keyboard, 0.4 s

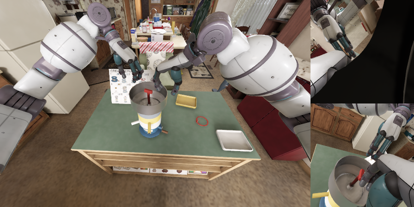R 50 287 380, 0 100 1, -84 -1 54, 50, tips 22 23 153, 30 93 155, 6 93 154. L -133 279 473, 0 100 0, -89 0 46, 49, tips 22 -23 153, 30 -93 155, 6 -93 154. Base. Head 0 45. Camera 1458, 0 71 71, 100 0 0

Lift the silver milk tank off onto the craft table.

R> f16 q2 x1 L> d10 f20 w3 e2
